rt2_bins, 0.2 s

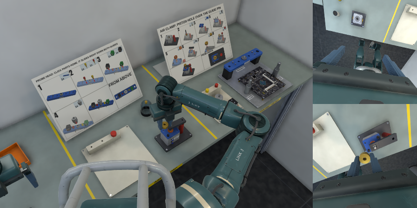R 433 -396 994, 0 1 -100, -19 -98 -1, 29. L 354 137 1202, 0 0 -100, 0 -100 0, 110. Base. Camera -74 -2 1860, 54 -37 -76, -57 -82 0

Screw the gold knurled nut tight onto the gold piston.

0 131 109 127 128 127 163 254 128 128 128 128 128 128 0 128 128 128
